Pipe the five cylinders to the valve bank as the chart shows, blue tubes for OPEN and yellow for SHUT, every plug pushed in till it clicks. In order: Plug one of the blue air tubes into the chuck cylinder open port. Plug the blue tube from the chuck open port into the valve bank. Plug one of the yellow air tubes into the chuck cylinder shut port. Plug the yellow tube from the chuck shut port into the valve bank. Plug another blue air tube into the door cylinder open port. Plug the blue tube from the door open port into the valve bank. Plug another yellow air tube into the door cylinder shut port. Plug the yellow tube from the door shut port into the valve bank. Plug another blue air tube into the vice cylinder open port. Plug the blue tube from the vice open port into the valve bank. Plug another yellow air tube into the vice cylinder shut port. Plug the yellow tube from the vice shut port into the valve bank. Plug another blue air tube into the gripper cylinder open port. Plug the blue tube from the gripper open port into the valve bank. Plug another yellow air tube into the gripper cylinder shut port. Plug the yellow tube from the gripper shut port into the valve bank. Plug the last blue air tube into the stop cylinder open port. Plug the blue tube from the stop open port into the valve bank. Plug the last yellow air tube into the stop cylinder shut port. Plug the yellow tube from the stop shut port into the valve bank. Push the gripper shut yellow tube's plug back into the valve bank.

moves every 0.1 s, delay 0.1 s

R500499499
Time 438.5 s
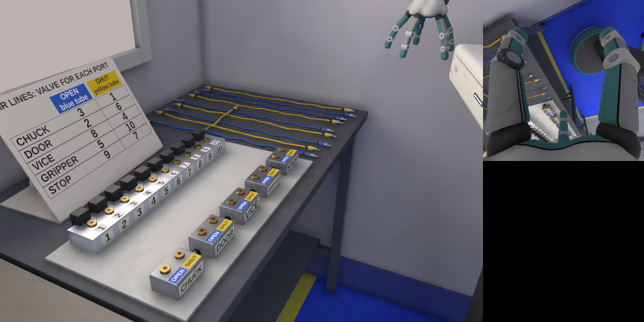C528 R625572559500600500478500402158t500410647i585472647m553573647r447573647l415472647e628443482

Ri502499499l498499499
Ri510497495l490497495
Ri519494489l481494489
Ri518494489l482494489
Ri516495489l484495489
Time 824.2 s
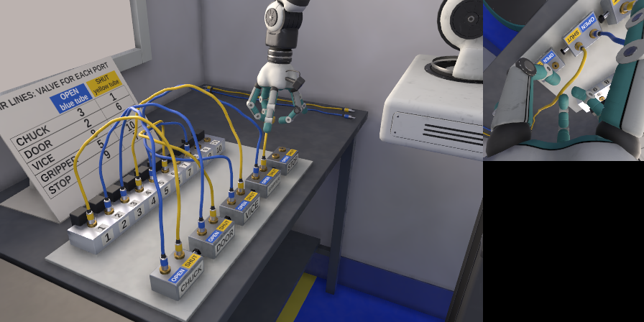C528 R519603505492599488414500551028t500478633i613463629m513518633r487518632l387463629e565456478

R513486548505528495500
R506497549505536495500
R501507550503541496500
R498512550502544497500
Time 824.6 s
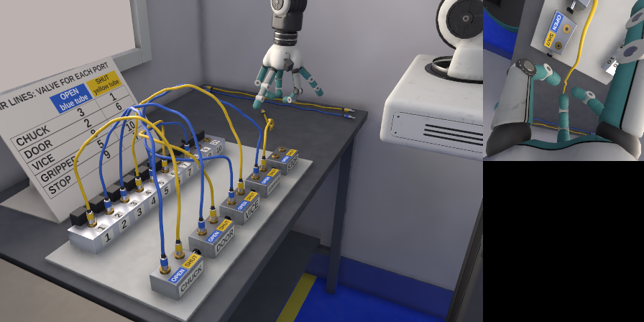C528 R523599527495600497445500584028t500478633i613463629m512518633r487518632l387463629e570455482

R497514549501545498500
R496514548501545499500
R497514548501545499500
R497513549501544499500
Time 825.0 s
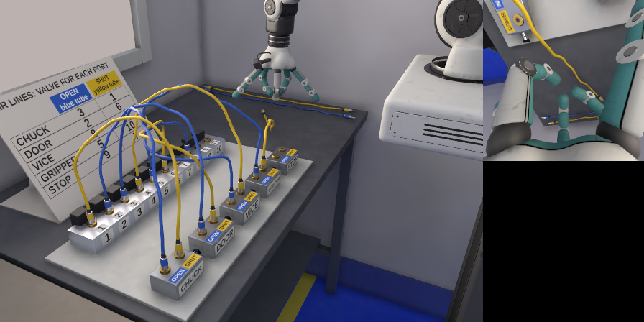C528 R521605549497600500512501599028t500478633i613463629m512518633r487518632l387463629e566465495

R496513549500544499500
R496514548500544500500
R497514548501544500500
R497513548501544499500
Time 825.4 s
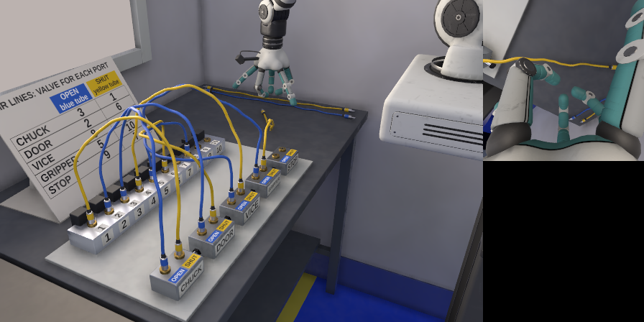C528 R519612571499600500572501569028t500478633i613463629m512518633r487518632l387463629e563478507

R496513548500544500500
R496515546500541500500
R497519541500533500500
R498524535500523500500
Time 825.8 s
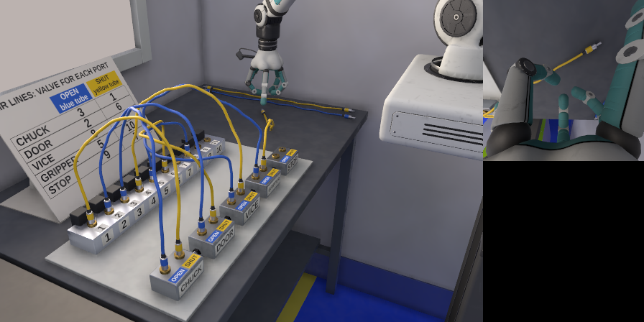C528 R518618592500600500599500512028t500478633i613463629m512518633r487518632l387463629e561496518

R498528529501512500500
R498526521501504501500
R499514510
R500503502
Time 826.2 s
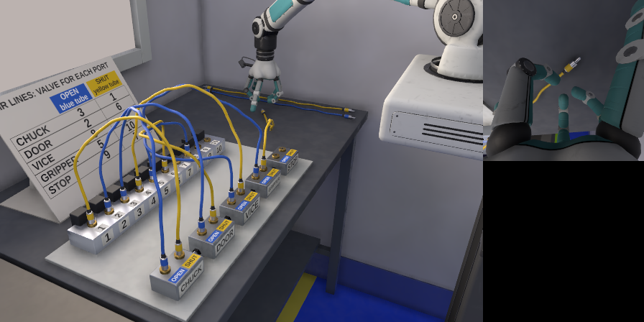C528 R517630604500600499600500495028t500478633i613463629m512518633r487518632l387463629e561518525

hold
R500499498501500500500
hold
hold
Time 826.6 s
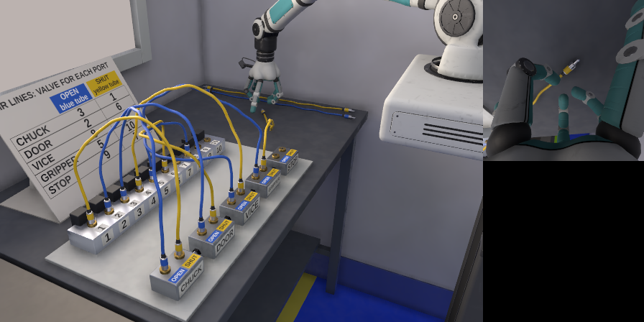C528 R517630604499600500600501496028t500478633i613463629m512518633r487518632l387463629e561519526

hold
hold
R500498497
hold
R500498498
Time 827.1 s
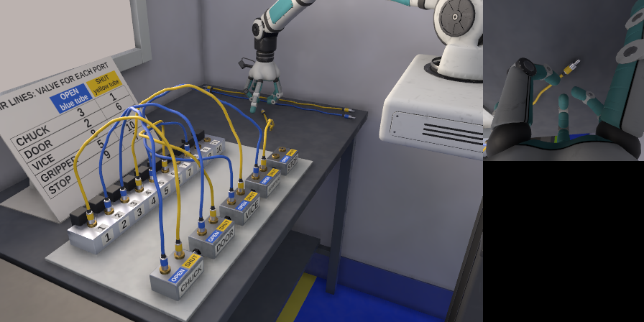C528 R516630604499600500600501496028t500478633i613463629m512518633r487518632l387463629e561518525

hold
hold
R502513496500492500500
R504526493500484499500
R504527494500486499500
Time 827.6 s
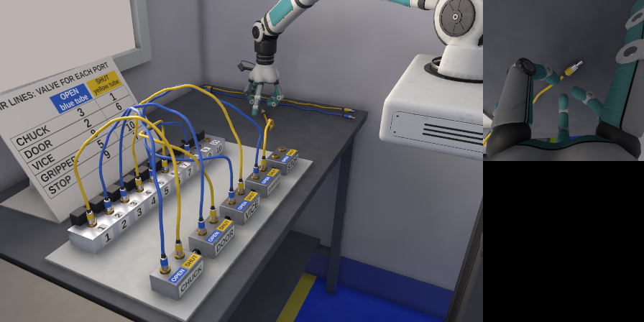C528 R517634603500600500600500504028t500478633i613463629m512518633r487518632l387463629e561519525

R502518497500492500500
R502512497500496500500
R501508498
R500504499
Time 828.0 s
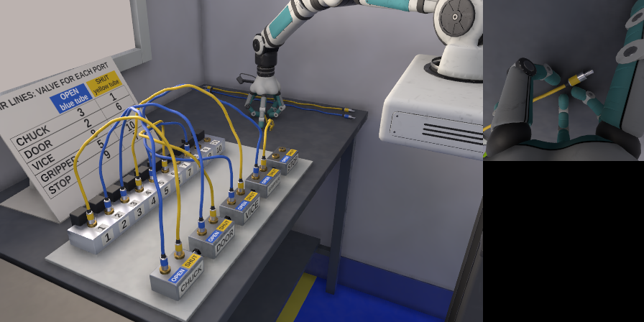C528 R518642602501600500599499516028t500478633i613463629m512518633r487518632l387463629e560526526

Rm501500500
hold
R501501499
Rt500499501r500499501
Rm502501501
Rt500501501m500499501
Rt500504500m498497500r502497500
Rm497496500r503496500
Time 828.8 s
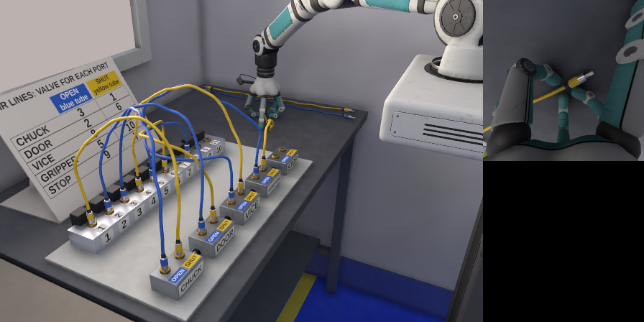C528 R518643602500600500599500516026t500479632i613463629m513517632r487517632l387463629e560527526

Rt500504500m497496500
R501501498t500504501m497497501r503497501
Rt500504501m497497501r503497501
Rt500504501m497497501r503497501
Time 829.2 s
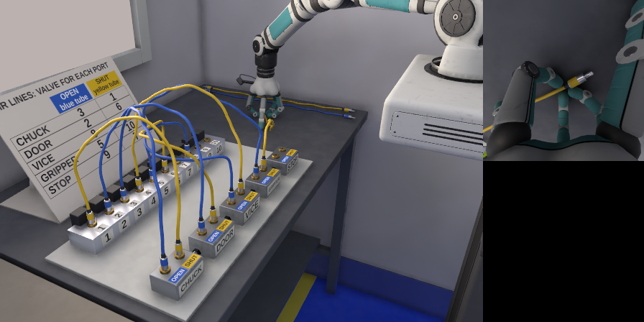C528 R518643602500600500599500516015t500485632i613463629m509512632r491513632l387463629e560527526

Rt500505500m497496500r503496500
Rt500505500m497496500r503496500
Rt500505500m497496500r503496500
Rt500505500m497496500r503496500
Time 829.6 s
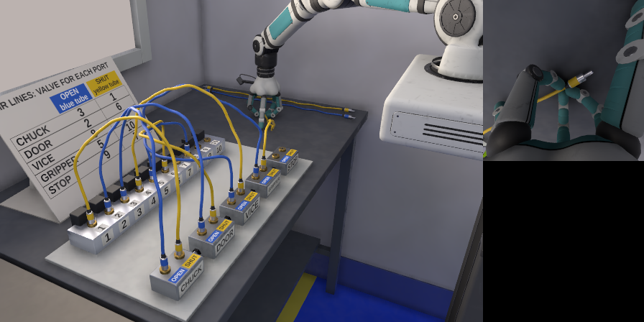C528 R518642602500600500599500516006t500490633i613463629m506509633r493509633l387463629e560527526

Rt500500499m497496500
Rt500505496i498501502m497496496r503496496l501501502
Rt500509493i494502505m495493493r505493493l504502504
R500502498t500512491m493492492r507491492l506502505
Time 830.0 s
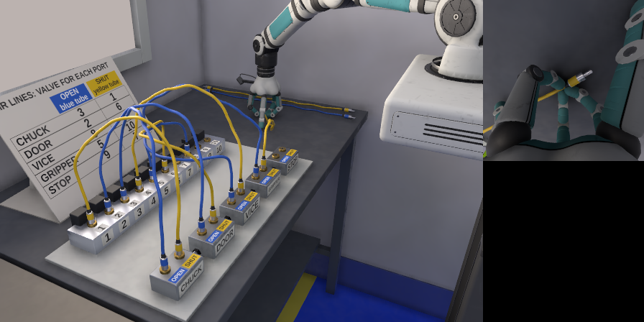C528 R518642602500600500599500516004t500490633i612464630m506507633r493508633l388464629e560527526

R501494498i494502505l506502505
R501486498i494502505l506502505
R500474499t500509493i494502505m494493493r506493493l506502505
R501467498t500507495i494502504m496495495r505495495l506502504
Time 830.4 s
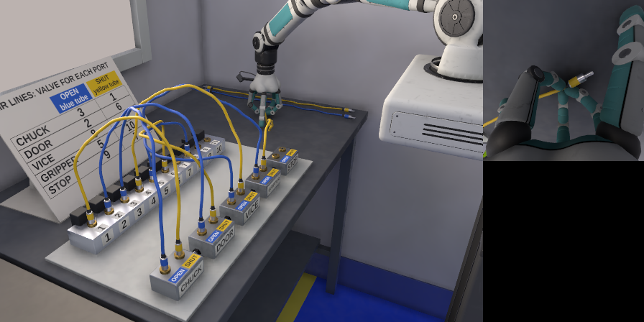C528 R518639602501600500599499516003t500491633i604466636m506507633r493508634l395466636e560524526

R500462496t500506496i494502504m496496496r504495496l506502504
R498461493500498500500i494502504l507502504
R493464484500493500500i493502504r504495496l507502504
R488471473499489500500i493502504l507502504
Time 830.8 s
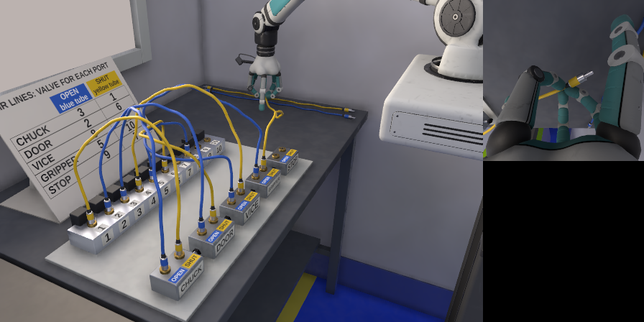C528 R517623600500600500598500519004t500491633i597468641m506508634r493509634l403469641e561510524

R482478461499484500500l507502504
R477483452500480500500i496502502r504495495
R475486447500478500500
R475487446500477500500t500507495i498501501m496494495r505494495
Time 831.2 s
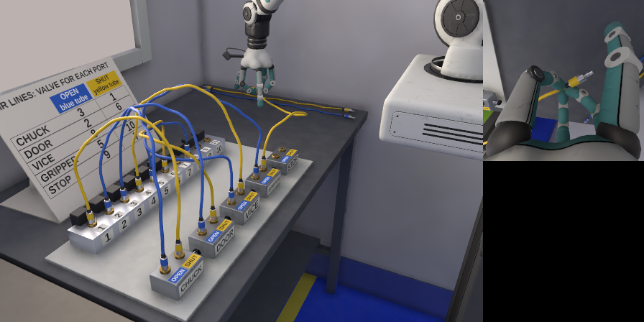C528 R508614582500600500590500544004t500491633i591471644m506508634r493509634l410471645e558494515

R475488446499477500500t500508494m495493494r505493494
R474489446499478500500t500509493m494493493r506492493
R474493446498480499500t500510492m494492492r506492492
R475498447497481497500t500509493i499500500m495493493r506493493
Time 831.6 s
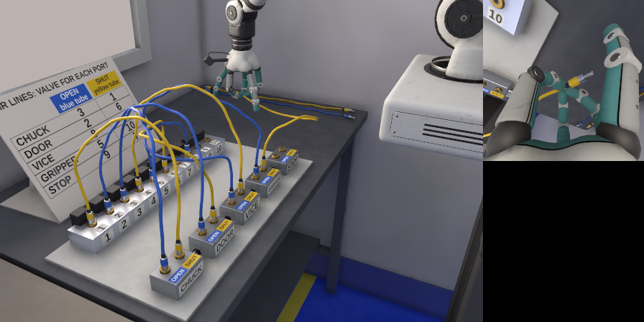C528 R496609558500600500570500572003t500491633i590471645m506508634r493508634l411471645e552483503

R476507449495484494500m494492493r506492493
R476515451493488491500t500507495m496494495r505494495l501500500
R476522452492490489500t500505496m496495496r504495496
R478523455493492489500
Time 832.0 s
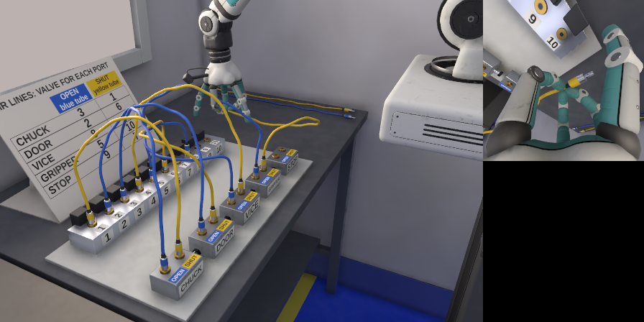C528 R486614535512599493551499586003t500491633i589471645m506508634r493508634l411471645e543484494

R487514472496495493500t500506496
R496504491
Rt500507495r505494495l499500500
Rt500508494m495494494r505494494
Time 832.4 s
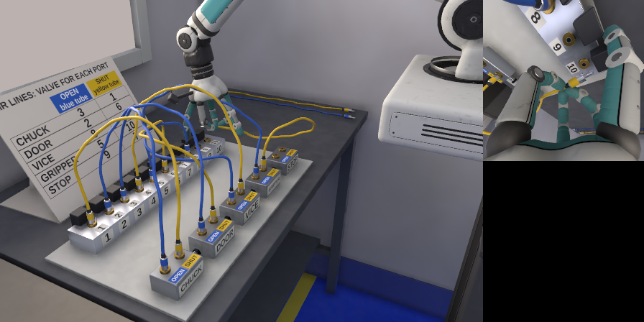C528 R480619525521597490546499589004t500491634i589472645m506508634r493509634l412471645e535493490

Rt500509493m495493494r506493493
Rt500509492m494492493r506492492
Rt500510492m494492492r507491492
Rt500511491m494491492
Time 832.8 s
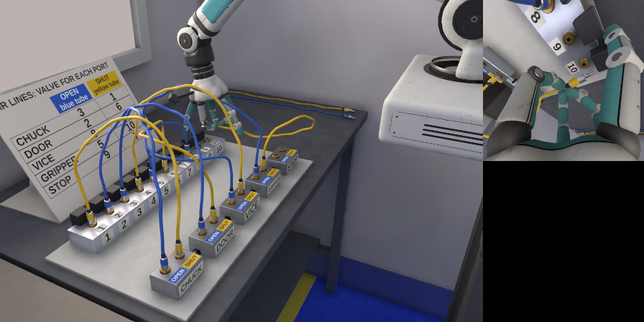C528 R481619525521597490546500589003t500492633i590472645m506508634r493508634l411471645e535493491

R502499501
hold
R502499501
Rt500508494m495494494r505493494l501500500
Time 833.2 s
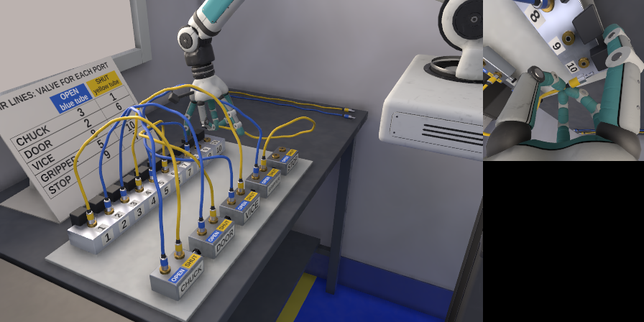C528 R481619525521597490546500589003t500492633i590471645m506508633r493508634l411471645e535493491

Rt500505496m496495496r504495496
hold
R501504499498503499500m497496496r504496496l499500500
R500512497496508498500t500505496i501499500l498500499
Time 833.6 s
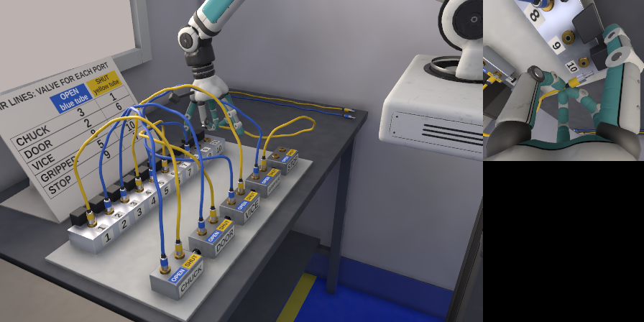C528 R481619525521597489546500589004t500491634i589471645m506508634r493509634l412471645e535493491

R500516497496509498500i503499499m497496497l497499498
R500513498i504499498r503496496l496499498
R499507499t500504497i504499498l495498498
R496501498i504499498l495498498
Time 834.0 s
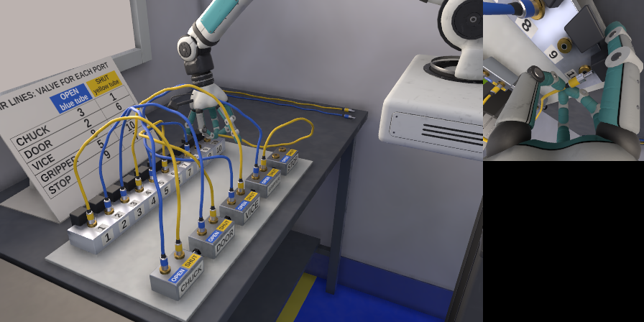C528 R480626524522596483554502584004t500491634i592470644m506508634r493509634l408470644e533500493

R495499499i504499498l497499498
R495499501i503499498m497497497l498499498
R496498502m497496497
R497495502502499502500t500505496i500499500l499500500
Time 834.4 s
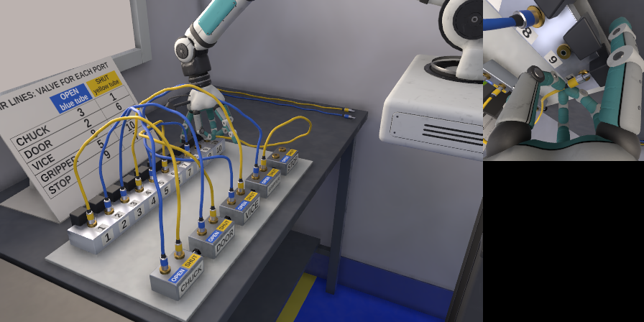C528 R479626524523596483554502584004t500491634i596469641m505508634r493509634l404469641e532502493

R497493503503499503500t500506496i498500501m497495496r504495496l502501501
R496490504503499504500t500506495i495501503r504495495l505502503
R495489504503498505500t500507495i495502503m497494495r505494495
R494488505504498506500i495502502l504501502
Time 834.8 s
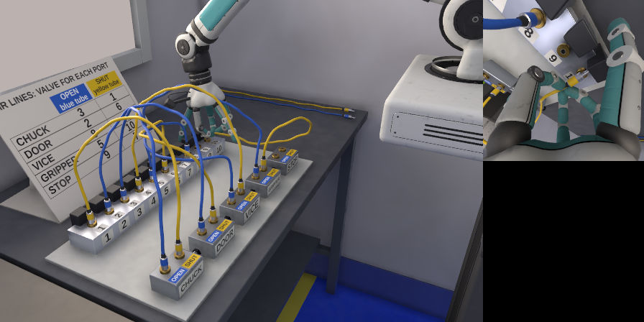C528 R478623524519597486553502585003t500491634i594469643m505508634r493508634l406469643e533499492

R493489506504498506500l503501502
R492488507505498506500i498501501l503501501
R491490507505497507500
R491492507504497507500t500507494
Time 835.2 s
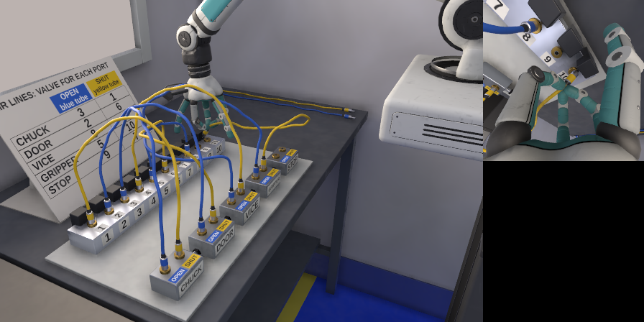C528 R474619527511599493550501587003t500491634i590471645m505508633r493508633l410471645e535493490

R491494507504498507500
R490496508504498507500i499500500
R493498505503498505500
R497499502
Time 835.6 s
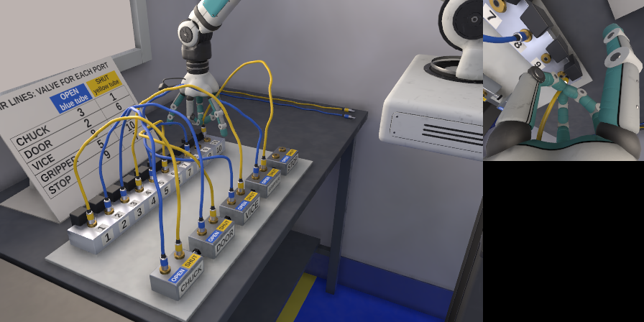C528 R469617530501600499547501588000t500492633i589471645m504504631r493508634l411471645e536490490

hold
hold
hold
Rt500508494i502500499m497497497r507494494l499500500
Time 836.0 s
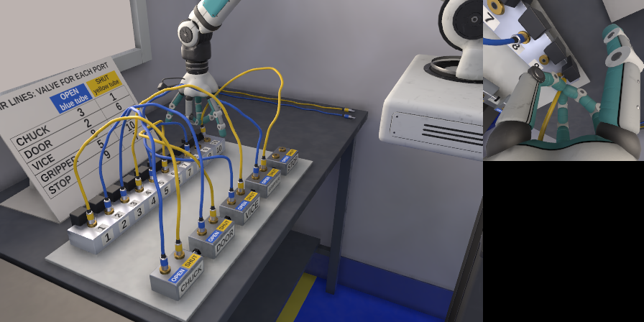C528 R468617530500600499546500589000t500492633i589471645m504504631r492508634l411471645e536490490

R502497500t500512489i504499499m494494493r509490489l497499499
R505491499500501500500t500516485i503499499m492491490r512487486
R508485498499504500500i500500501l500500501
R509483499498511499500i498501501
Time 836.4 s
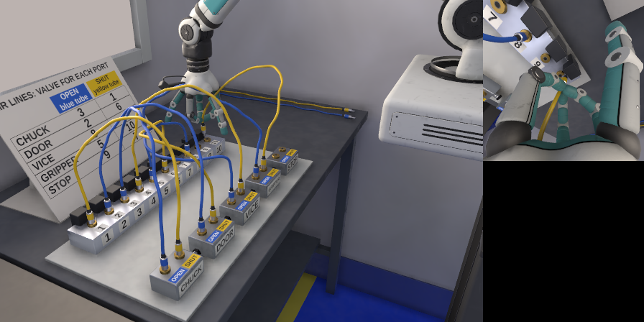C528 R469615530500600499548501588000t500493633i592470644m504504631r493508634l408470644e537489489

R509485501496519498500m492490489l502501501
R508488504494529498500i499500500r512486486l500500499
R508491507492536497500t500516485i499500500
R507492508490539498500l501500500
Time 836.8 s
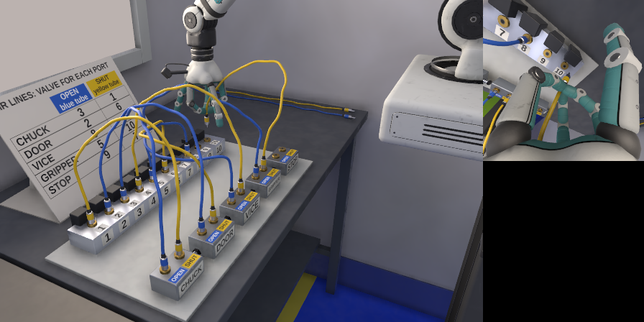C528 R473609530501600492575504565000t500493633i590471645m503503631r493508633l410471645e540485490

R507495507491539500500
R506500506493531500500
R505505504495522501500
R503511502497512501500
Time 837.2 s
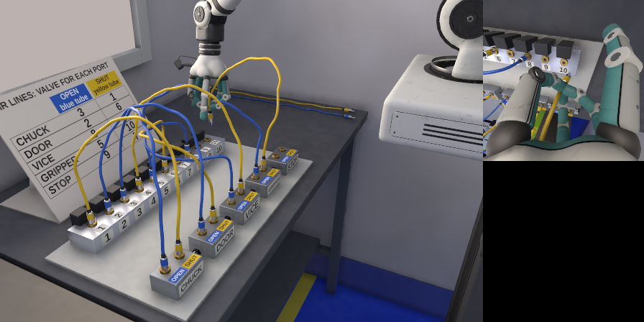C528 R475608533495598480598509518000t500493633i589471645m503503631r493508633l410471645e543486495

R502514501499505500500
R501511500
hold
R501499500500500501500
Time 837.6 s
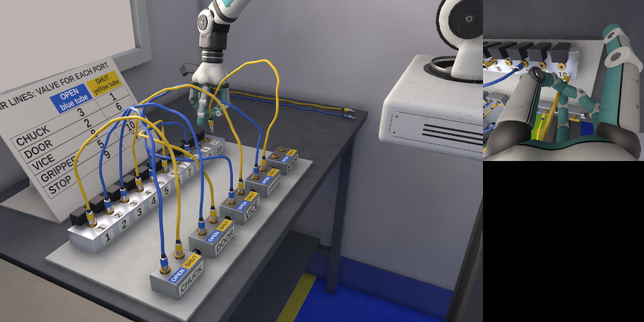C528 R475614534493598479599509510000t500493633i589471645m503503631r493508633l411471645e542489497

hold
hold
hold
R498501496498499503500
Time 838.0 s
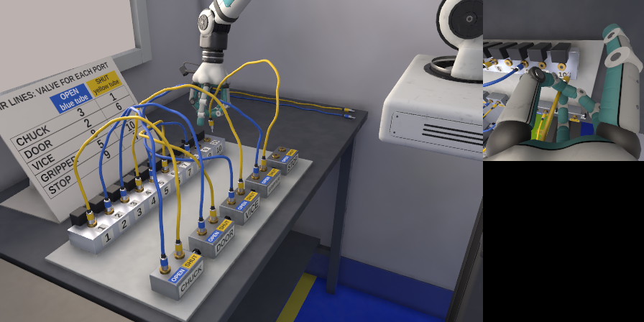C528 R475614534493597479599510510000t500493633i589471645m503503631r493508633l411471645e542489497

R495504493496498506500
R496505493496498507500
R497504495497498506500
R499504496498499503500
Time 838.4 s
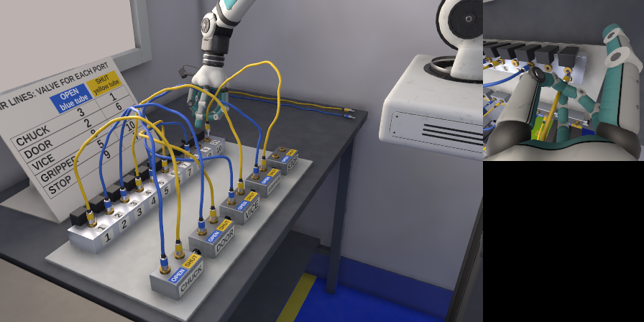C528 R473615531486595474598518512000t500493633i589471645m503503631r493508633l411471645e542490498

R501505497
R502505499
R502505499
R501504500
